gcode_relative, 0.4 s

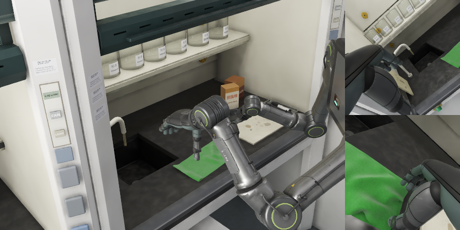R 511 -421 46, 2 -1 -100, 79 -62 2, 78, tips 18 9 148, 25 105 150, 5 103 149, -15 103 145, -33 106 130. L 686 204 426, 15 -20 -97, -55 80 -25, 114, tips 18 13 147, 25 -124 148, 5 -125 149, -15 -125 145, -33 -123 122. Camera 621 1296 1117, 8 -88 -47, -100 -7 -5

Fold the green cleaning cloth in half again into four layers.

T1 G91 G1 X-0.6 Y0.9 Z-21.9 A0.2 B0.1 C0.0 S68.4
T1 M100 (thumb) 0.0 5.3 0.0
T1 M100 (index) -0.1 -3.0 0.0
T1 M100 (middle) 0.1 -2.4 0.0
